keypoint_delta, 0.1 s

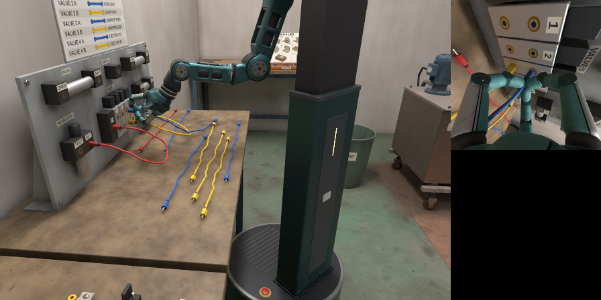R -337 337 1093, -85 41 33, -18 -81 56, 4, tips 0 -12 135, 7 4 133, -10 6 135. Base. Camera 1290, -1 42 91, 100 2 0

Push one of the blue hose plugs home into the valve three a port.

R488498501500504498498496503t500500501i502501502m500500501 B500500500
